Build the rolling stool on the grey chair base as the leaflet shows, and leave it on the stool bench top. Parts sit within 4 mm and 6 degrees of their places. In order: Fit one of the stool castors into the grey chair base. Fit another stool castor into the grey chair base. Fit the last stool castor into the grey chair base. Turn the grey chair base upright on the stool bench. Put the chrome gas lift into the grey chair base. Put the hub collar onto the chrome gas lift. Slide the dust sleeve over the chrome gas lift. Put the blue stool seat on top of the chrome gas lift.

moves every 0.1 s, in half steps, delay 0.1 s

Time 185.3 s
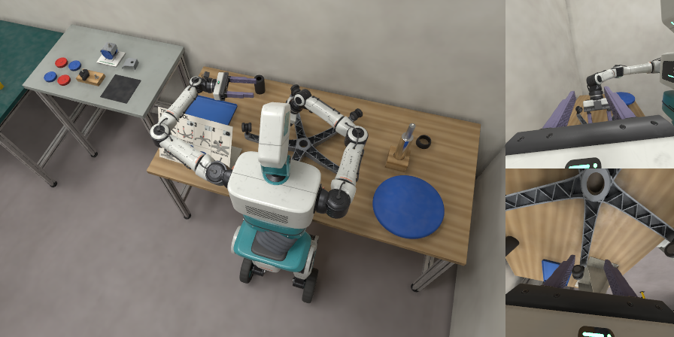C560 R486901536453588506486499401071e570843477 L467834545599500486486500401070e366835486

R486576513
R484572513500502500500
R482566513500502500500
R480560512
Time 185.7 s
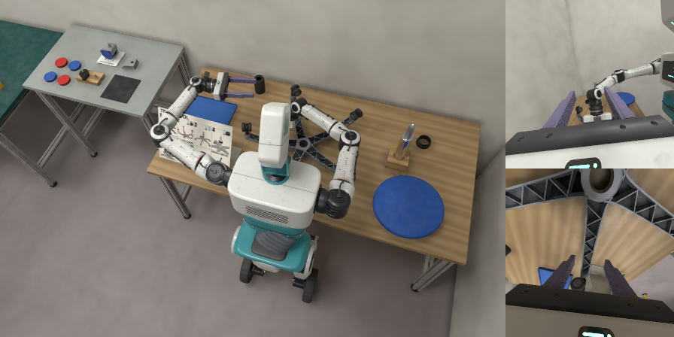C560 R483918539453588507485499401071e565852478 L467834545599500486486500401070e366835486

R479552508
R479546506
R479542506
R478542504e472516501
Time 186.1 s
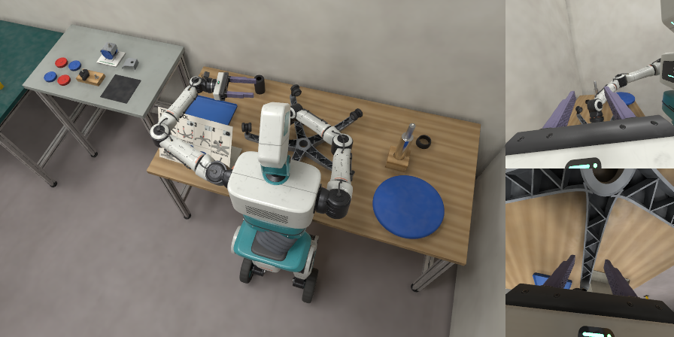C560 R478929541453588507484499401071e558859478 L467835545599500486486500401070e366835486

R476544502
R476544504
R479544506
R483538505
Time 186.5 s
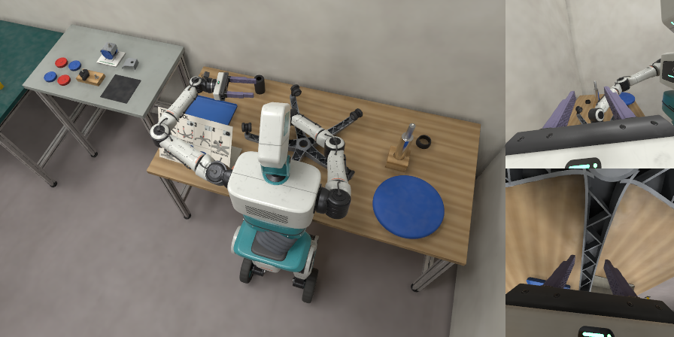C560 R473939542453588507484499401071e550863478 L467835545599500486486500401070e366835486

R484530503
R490518502
R494508501
hold
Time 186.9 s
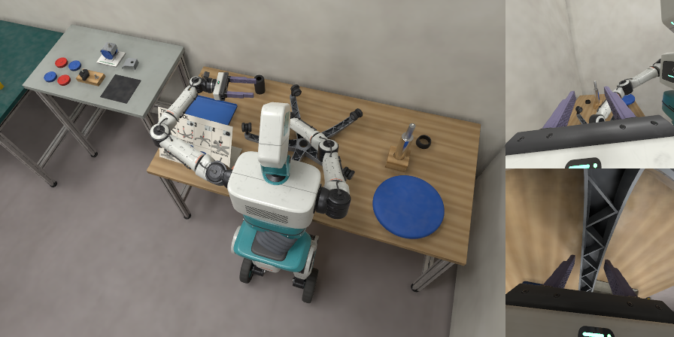C560 R470945542453588507484500401071e544867477 L467835545599500486486500401070e366835486

hold
hold
R502500502500500500460
R502500500500500500460
R500500500500500500460
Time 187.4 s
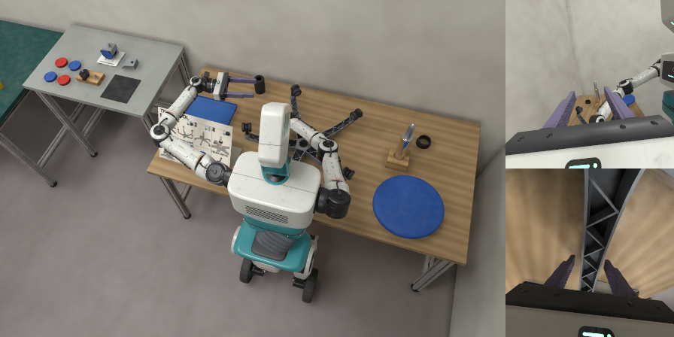C560 R470945542453588507484500401071e543867477 L467835545599500486486500401070e366835486

hold
R500500500500500500460
R500500500500500500490
R500500500500500500490
R500500500500500500490
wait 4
R500496498500500502500
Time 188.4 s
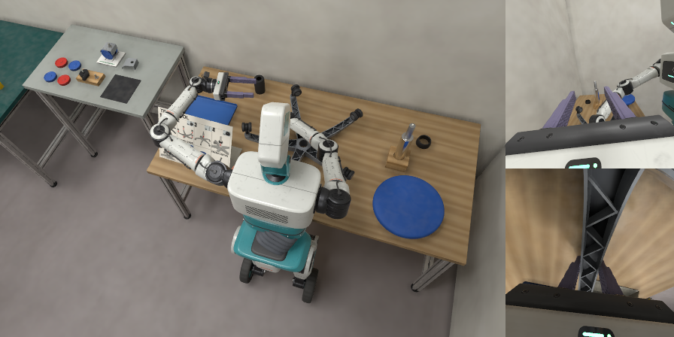C560 R470945542453588507484500401040e543867477 L467835545599500486486500401070e366835486

R500492498501500504500
R502486500501500506500
R504480499501500508500
R504474499502502510500
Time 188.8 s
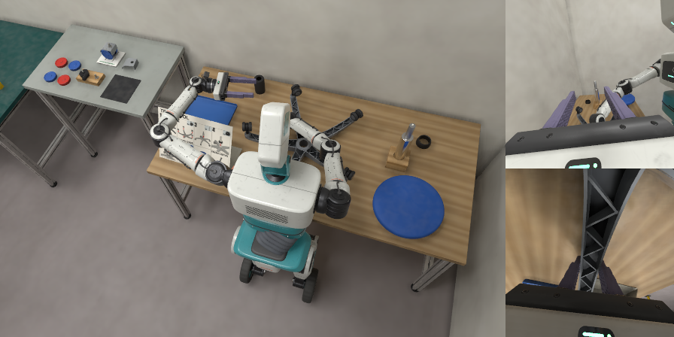C560 R470942542449586508485500401040e547868477 L467835545599500486486500401070e366835486

R506470499502502512500
R508466499500500514500
R510466498501500516500e538498496
R510468498503500516500
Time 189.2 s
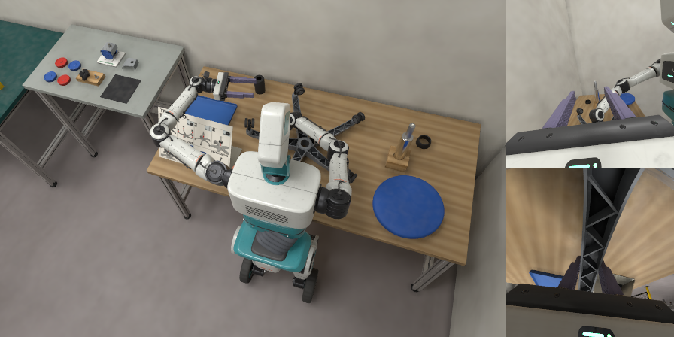C560 R472936542441581509485500401040e554868476 L467834545599500486486500401070e366835486

R512468500502502514500
R514468498500500514500
R514466498501500516500
R514460498503500516500
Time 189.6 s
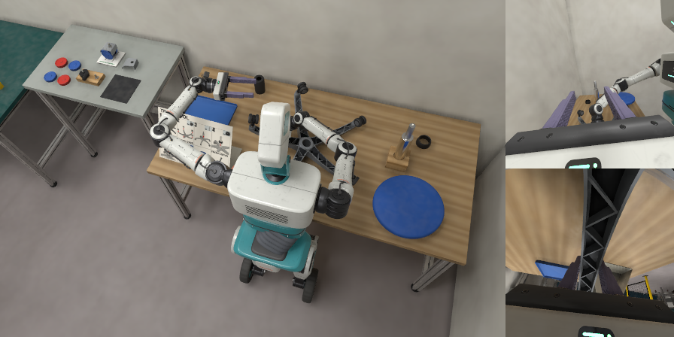C560 R474930541433573510485500401040e562869474 L467835545599500486486500401070e366835486

R516448499503502516500
R518442499503502516500
R518436499502500514500
R520432499503500516500e539488489
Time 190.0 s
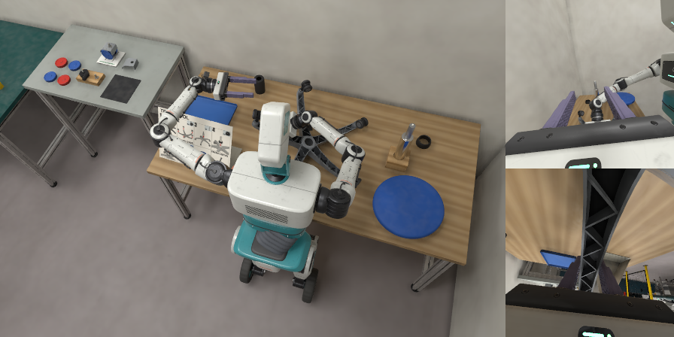C560 R478920541424564512484500401040e570870471 L467835545599500486486500401070e366835486

R522430496503500516500
R524432498503500516500
R524432500503500516500
R524434498502500514500
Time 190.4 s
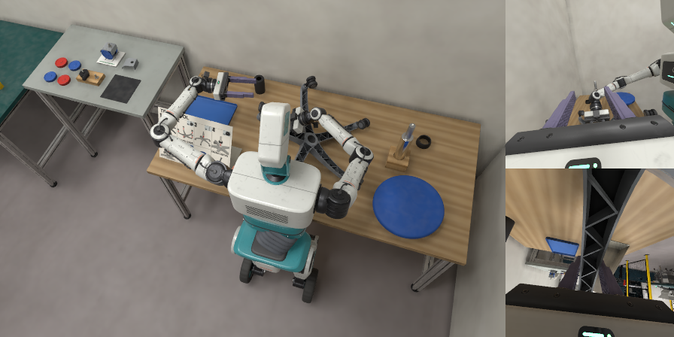C560 R483906540417554514484500401040e578869468 L467834545599500486486500401070e366835486

R522442496502500512500
R520452497502500510500
R515462495501500508500
R511470496501500506500
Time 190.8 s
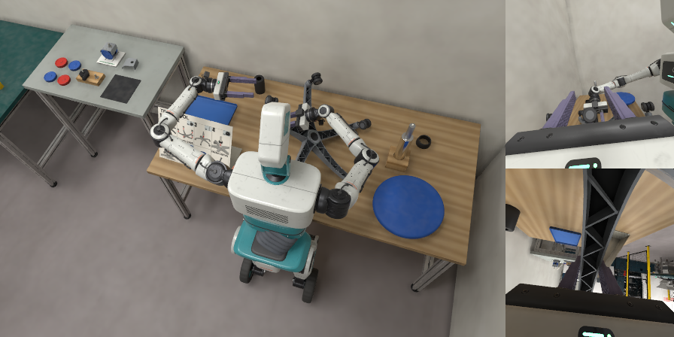C560 R488895540412545515484500401040e584869464 L467835545599500486486500401070e366835486

R508478497501500504500
hold
hold
R500494498500500500500
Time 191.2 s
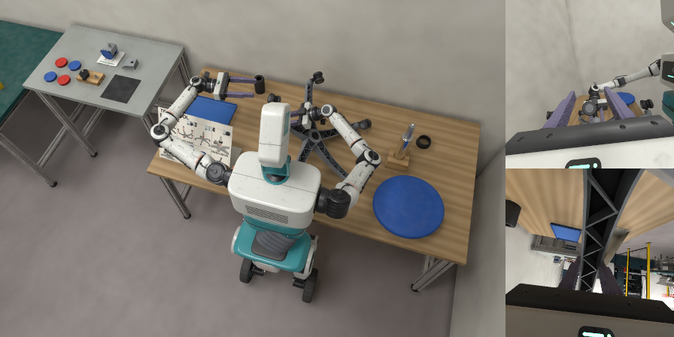C560 R489893539411543514484500401040e585870464 L467835545599500486486500401070e366835486

hold
R500492500
R504488499500500502500
R508480499501500504500
R516474497501500504500
R522466496501500508500
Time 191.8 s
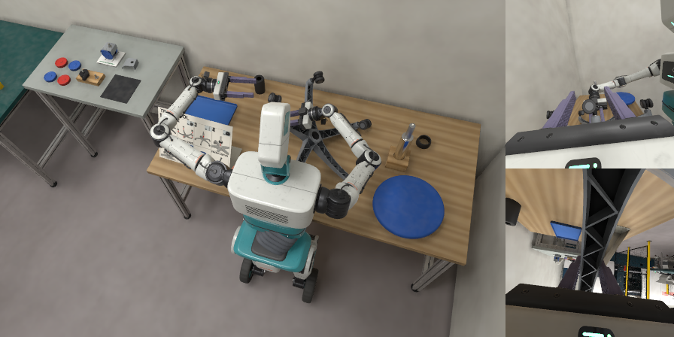C560 R490891539410541515484500401040e586870463 L467835545599500486486500401070e366835486

R527456493502500512500
R533448492502500514500
R541444491502500514500e525496482
R545442490503500516500
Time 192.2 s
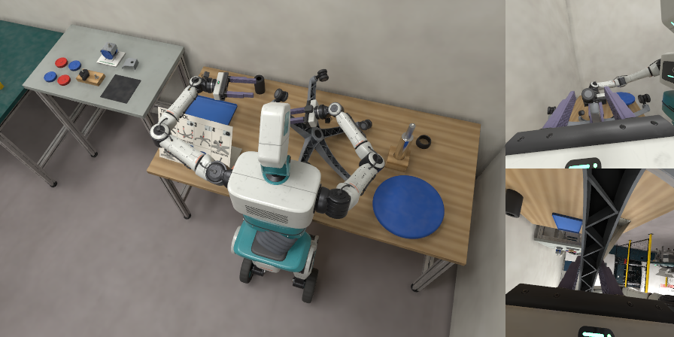C560 R495882538407533515484500401040e589871460 L467835545599500486486500401070e366835486

R547442492503500516500 L506500497
R549444492503500516500 L513504496
R551444491503500518500 L533512490500500498500
R553446491503500518500 L553520487499500496500
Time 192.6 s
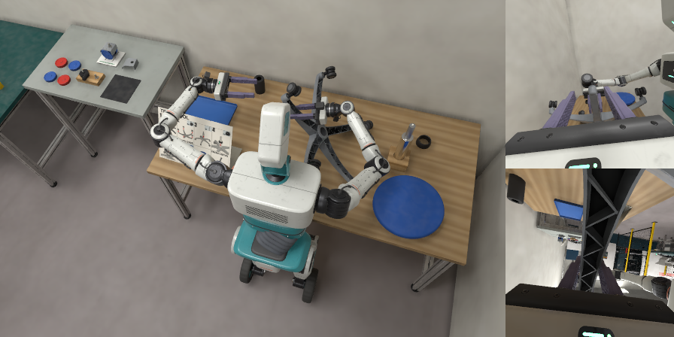C560 R506870536403520516484500401040e594871456 L468835544599500486486500401070e366835486

R558448492503500518500e521496480 L569524486499500496500
R559450492503500516500 L577526485499500496500
R561450492503500516500 L579528485499502496500e528498532
R559452490503500518500 L581528486499500496500
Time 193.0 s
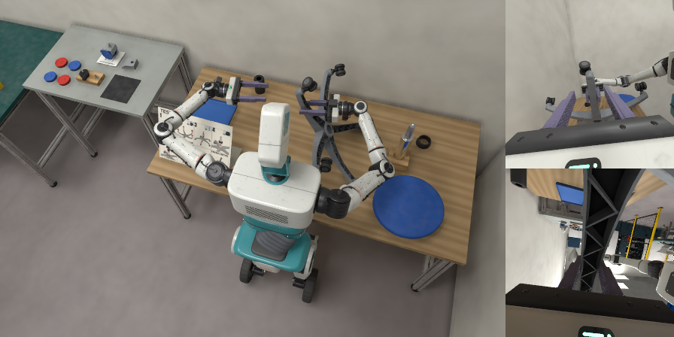C560 R518859535402507516484501401040e598871451 L482840541599497485485500401070e370836491

R559452490503500518500e502516488 L583528486499500494500
R559452490503500516500e494520491 L581530484499500494500
R555454491503500516500 L581528484499500496500
R551456489501500516500e493512497 L582526482499500496500
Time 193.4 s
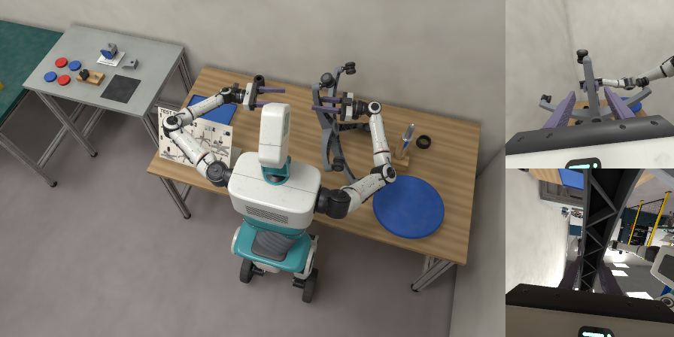C560 R533849532402492517483501401040e599875448 L503848538598493484484499401070e380838501

R543460489500498514500 L582528482499500496500
R533470492502498510500e492506503 L580528482499500494500
R523476494501498508500 L579528485
R515482495 L577528487499500496500
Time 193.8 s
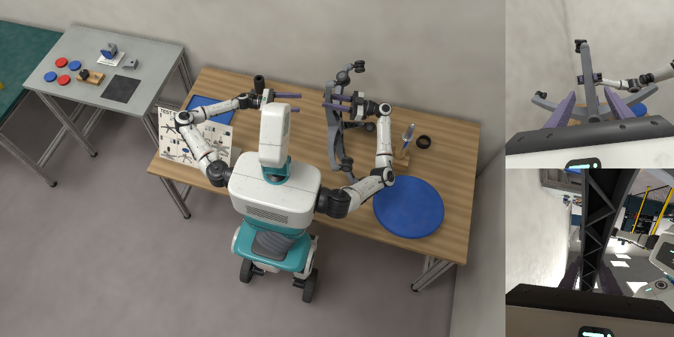C560 R543843530403482517483501401040e598877448 L522854534598489484483499401070e392845509

R506486497 L569524486499500496500
R500490498498498502500 L557520488499500496500
L537512494
L518506497
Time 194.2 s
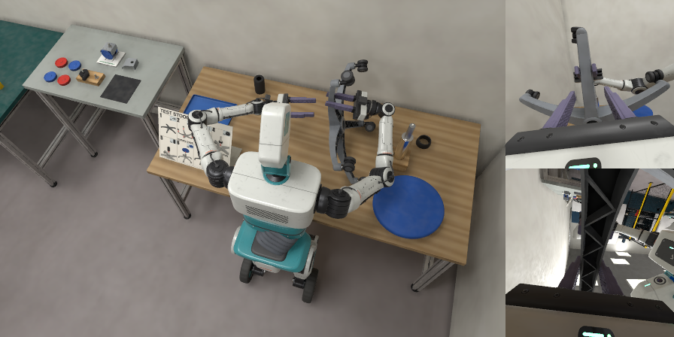C560 R545842530403481517483501401040e598877448 L535859532598486483483499401070e401850513

L506502499
hold
R498492498498498500500
hold
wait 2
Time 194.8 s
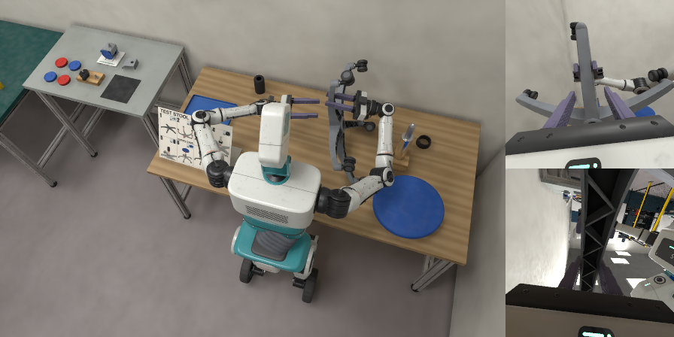C560 R545842530403481516483501401040e598877448 L538860532598486483483499401070e403851514

L497498496
hold
L497498496
hold
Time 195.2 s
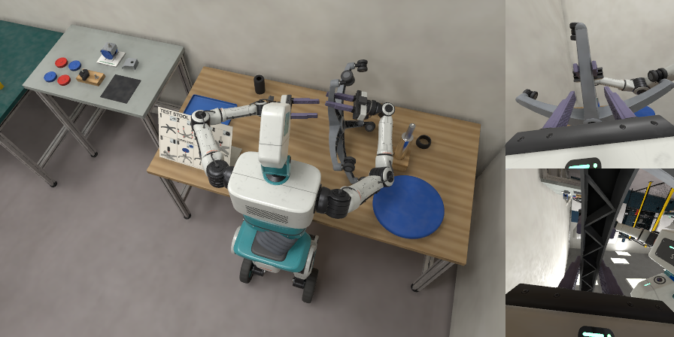C560 R545842530403480516483501401040e598877448 L537860531598486483483499401070e403851514

L498498498
hold
Le502488502
Le507472505
Le509462507
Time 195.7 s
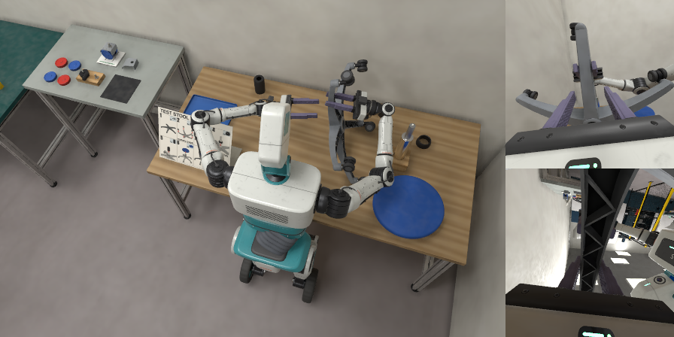C560 R545841530403480516483501401040e598876448 L537859531598486483483499401070e404848514

Le513458508
Re500494502 Le515458506
Le519458505
Le519458503
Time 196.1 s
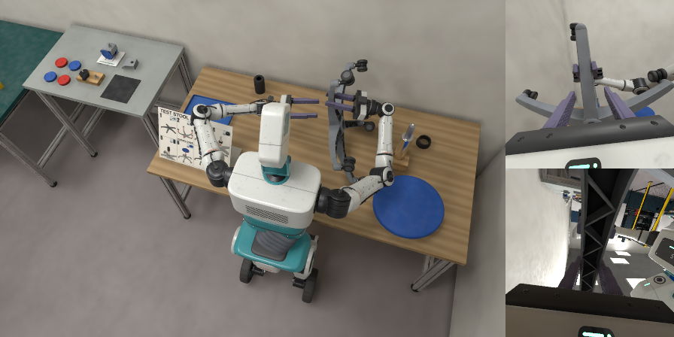C560 R545841530403480516484501401040e598877448 L537859531598486483483499401070e407839515

hold
Le506490501
hold
hold
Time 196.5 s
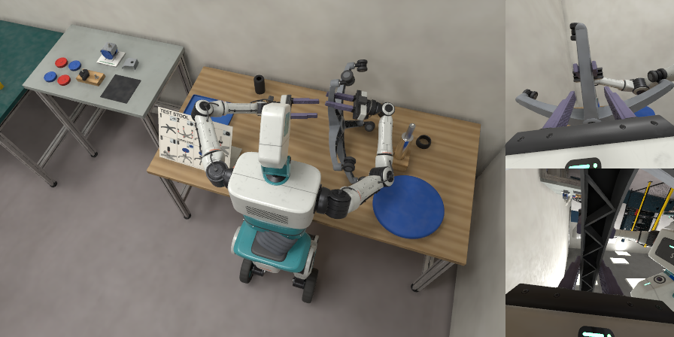C560 R544841530403480516484501401040e598877448 L537859531598486483483499401070e408836515

hold
L502500500500500498500
L504500499
L513498496499500494500
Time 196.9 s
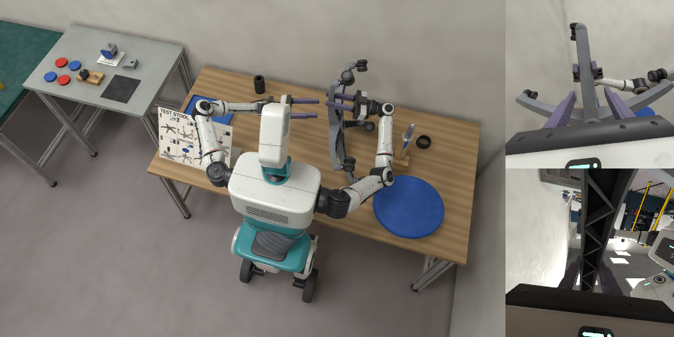C560 R544841530403480516484501401040e598877448 L537859531598486483483499401070e409836516

L523498494498500488500
L534502494497500484500
L539502493499498482500
L541500493497498480500
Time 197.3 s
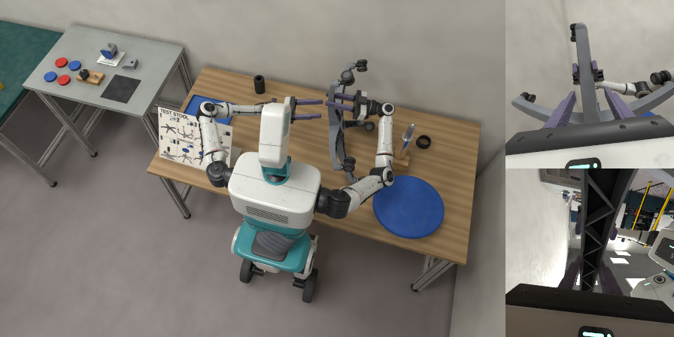C560 R544841530403481516484501401040e598877448 L544860530596476483483499401070e416845518

L541500493497500480500e554542505
L542500495497500480500
L539502493497498482500
L534502494497498484500
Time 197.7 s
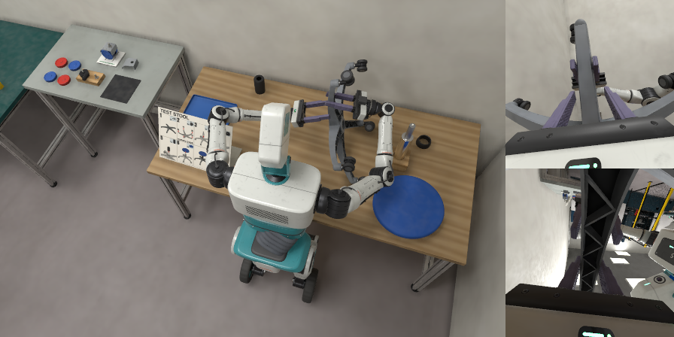C560 R544841530403480516484501401040e598877448 L553860529591462484483500401070e428854518

L526500496498500488500
L518498497499500492500
L508498499
hold
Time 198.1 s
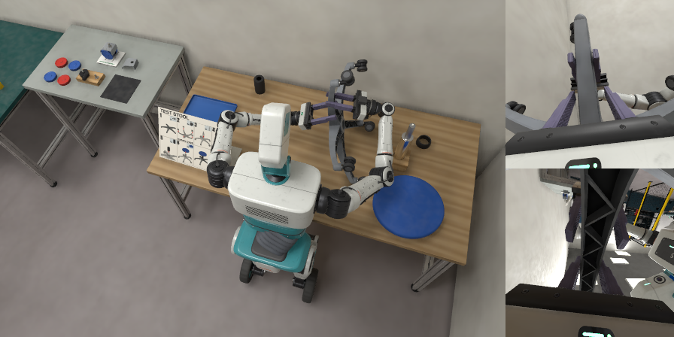C560 R544841530403480516484501401040e598877448 L558860529588455485483500401070e433859517

hold
hold
L500500498500500500460
L500500498500500500460
L500498498500500500460
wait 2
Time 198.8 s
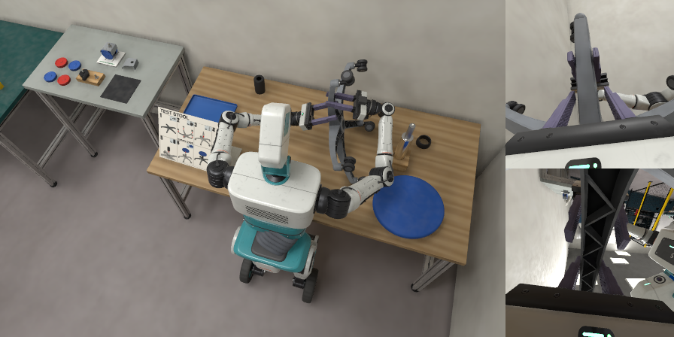C560 R544841530403481516484501401040e598877448 L559860529588455485483499401063e434859517

L498498500500500500460
L499498496500500500490
L499498496500500500490
L499498496500500500490
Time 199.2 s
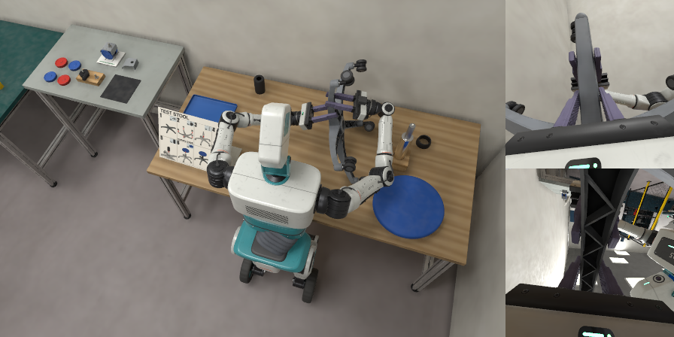C560 R544841530403480515485501401040e598877449 L559860529588455485483500401045e434859517

hold
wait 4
R498490500 L499494496
R498484500498502502500 L497490496500498502500
R498478500499502504500e490506504 L497484496501498504500
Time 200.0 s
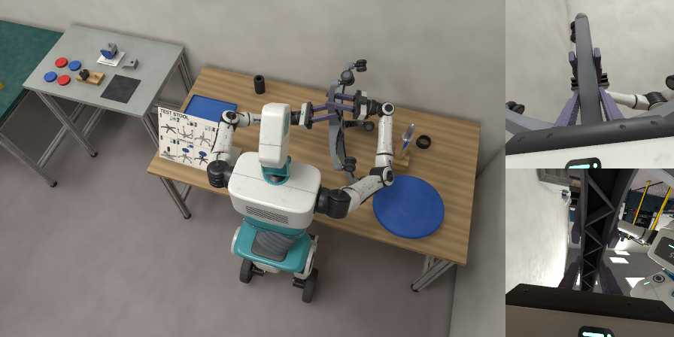C560 R544841530403480515485501401040e598877449 L559860529588455485483500402045e434859517

R496474501499502506500 L495480497501500504500
R494472501499502506500 L493478497501500506500
R490470500501500508500 L489476498501500508500
R484466499502500510500 L484474499501500508500
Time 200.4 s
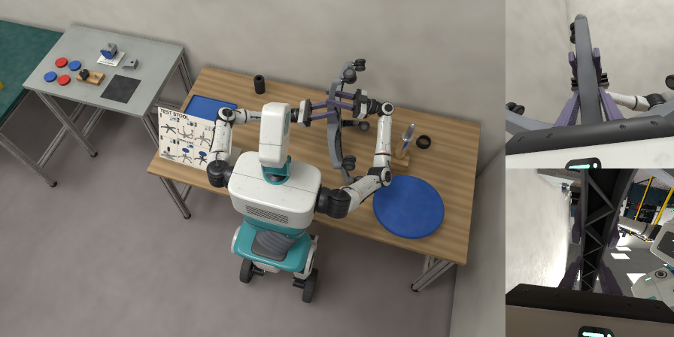C560 R544836530405474515484500401040e595878450 L557856529591461485483499401045e429852518

R478464500502502510500 L479474497503500508500
R473464498502500510500e479516508 L475474498503500508500
R469466499504500510500 L471474499504500510500
R465468500504500510500e469520511 L468476501504500510500
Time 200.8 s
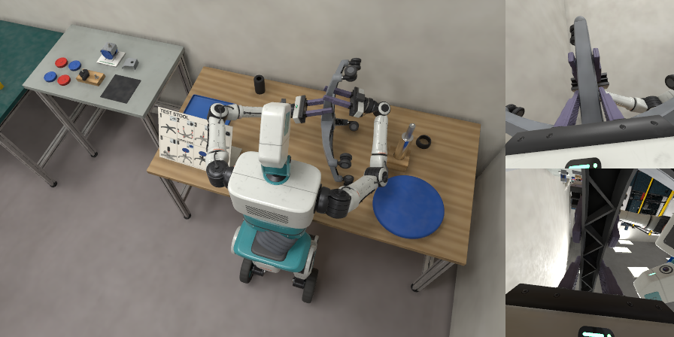C560 R541831531407467515484499401040e593881451 L552852530593468484483500401045e423847518

R462470500504500511500 L466478502504500510500
R459472499504500511500 L464480500503500508500
R457474497504500510500 L462482500503500508500e464462490
R455474497504500510500 L460482501504500510500
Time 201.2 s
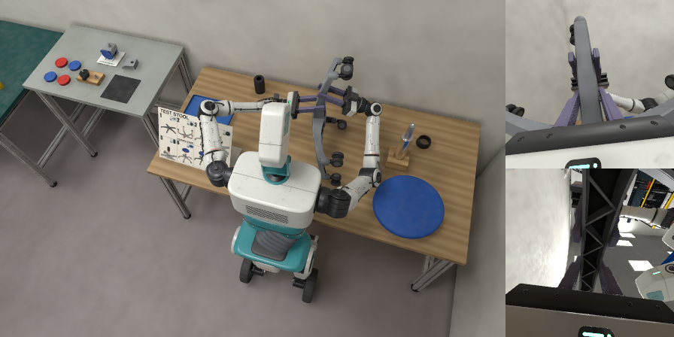C560 R534827531410459515483500401040e587885452 L544849531596476483483500401045e414838517

R453476500504500511500 L456482501506498509500
R451478500504498511500 L452486504506498509500
R449478500504500510500 L450486504504500510500
R449482500504500510500 L448488503504500510500
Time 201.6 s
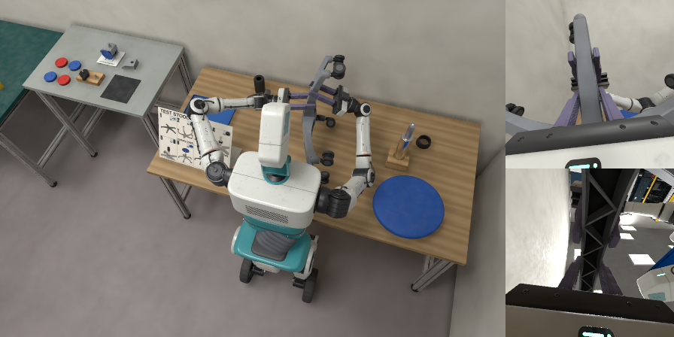C560 R525824532414451514484501401040e581888454 L533846532597484483483501401045e404830514

R449484500504500511500 L448490505506500509500
R449484500504500511500 L446490507505500507500
R449486500504498510500 L446492507503498508500e457488475
R451488500502498510500 L446492507504498510500e455496473
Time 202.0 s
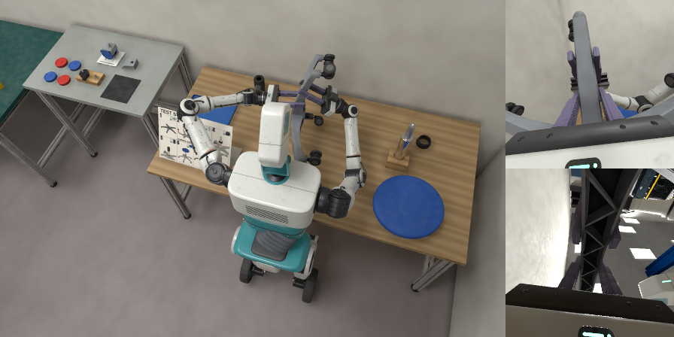C560 R515822533418444513483503401040e572892456 L522845533598493482483502402045e395824508

R453488500502500510500 L444494507504500510500
R455490499504500510500 L447496509506500509500e459502474
R458492501504498510500 L447498509506498509500
R458494501502498510500 L447498509503498508500e461508474
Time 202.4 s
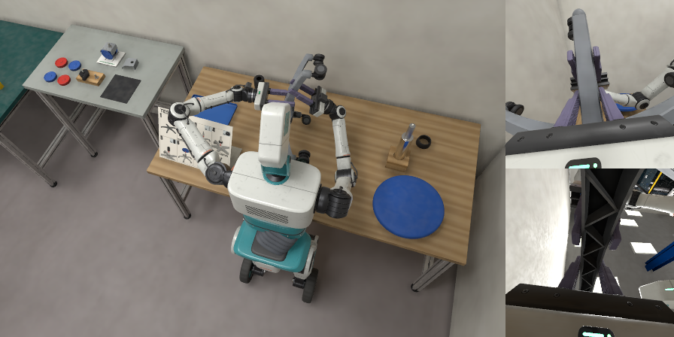C560 R504821534424436510483504401040e561895458 L509845535598503483483503402045e384823501

R462496500502500510500 L449500509503498508500e463512476
R465498500502500510500 L453500508503498508500e470512477
R470500501502498510500 L459500507503498508500e472512478
R475500498501498506500 L465500506503498508500
